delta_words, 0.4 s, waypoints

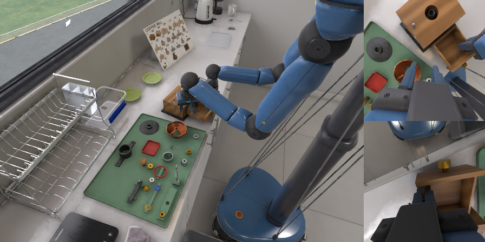R 155 842 938, -1 100 -2, -53 -3 -85, 9. L 26 748 820, -4 95 32, 99 0 14, 40. Base. Camera 1737, 1 71 70, 100 -1 0

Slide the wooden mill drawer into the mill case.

R left 15 down 1 away 8 tipaway 0 close 9 B500500500
